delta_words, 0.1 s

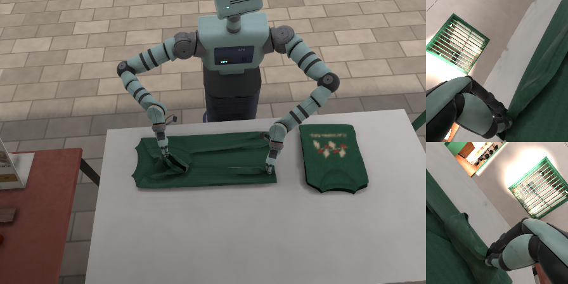R -263 1188 620, 1 95 -32, 16 -32 -93, 0, tips 12 32 106, 18 41 105, 6 41 106. L 218 1240 545, 2 93 -36, 34 33 88, 0, tips 14 -25 104, 18 -37 104, 6 -37 105. Base. Camera 1284, -3 87 50, 100 4 0

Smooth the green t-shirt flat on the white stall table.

R left 1 down 20 away 12 tipnear 1 ccw 1t503526489i498484492m498491495 L down 5 away 5 tipnear 2 cw 5 tipright 2t501479493i498513493m498507496 B500500500
